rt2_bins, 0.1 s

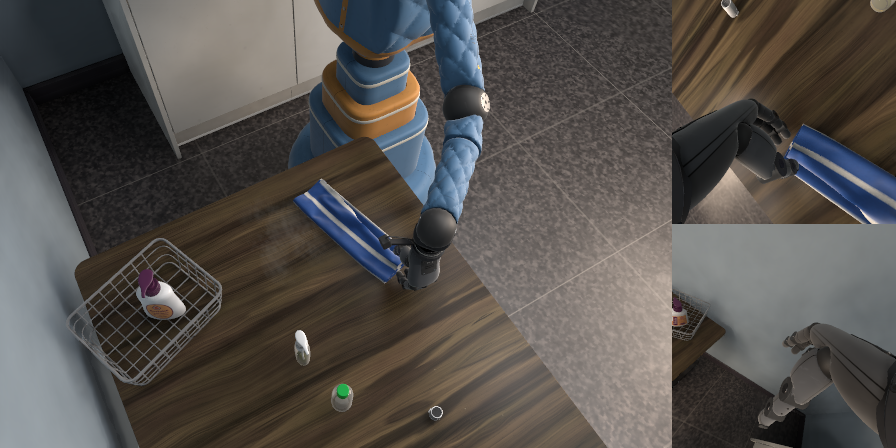R 596 52 1327, 0 0 -100, 100 0 0, 96, tips 17 -13 122, 29 106 123, 6 107 125, -18 107 121. L 354 668 808, -8 -64 -76, -11 -76 65, 35, tips 17 -21 123, 26 -72 125, 6 -72 125, -13 -41 66. Camera 765 1052 1905, -27 -42 -87, -87 50 2

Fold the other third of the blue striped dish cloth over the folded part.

0 128 128 128 128 128 128 0 128 128 128 128 128 128 128 128 128 128 128 128 130 127 124 123 128 145 163 128 128 128 128 128 128 128 128 128 128 128 128
